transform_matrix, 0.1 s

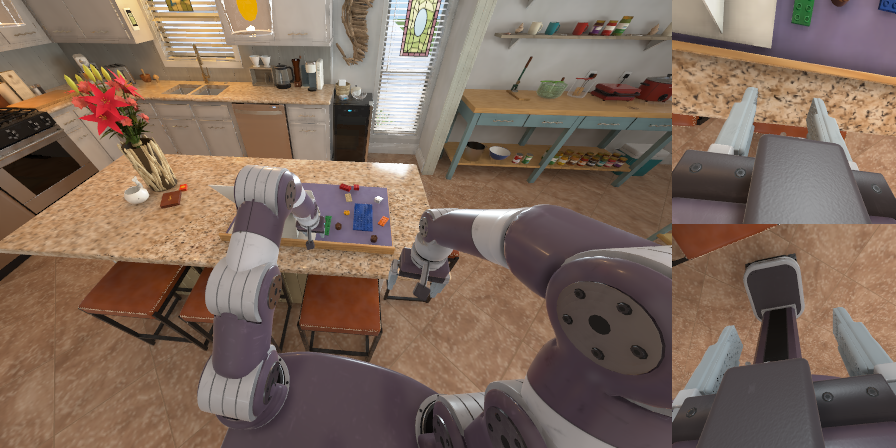R 331 -115 1221, 0 0 -100, 0 -100 0, 94. L 569 216 1083, 38 3 -92, 8 -100 0, 52. Base. Head 12 46. Camera 21 17 1741, 67 14 -72, 20 -98 0
right matrix: 1.000 0.000 0.000 0.331 0.000 -1.000 -0.001 -0.115 0.000 0.001 -1.000 1.221; gripper: 0.094
left matrix: 0.921 0.083 0.380 0.569 0.077 -0.997 0.030 0.216 0.381 0.002 -0.925 1.083; gripper: 0.052
base: 0.000 0.000 0.000
head: 0.206 0.809

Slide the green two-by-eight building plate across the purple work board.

right matrix: 1.000 0.000 -0.001 0.331 0.000 -1.000 0.000 -0.115 -0.001 0.000 -1.000 1.221
left matrix: 0.880 0.100 0.465 0.618 0.088 -0.995 0.047 0.212 0.467 -0.001 -0.884 1.051
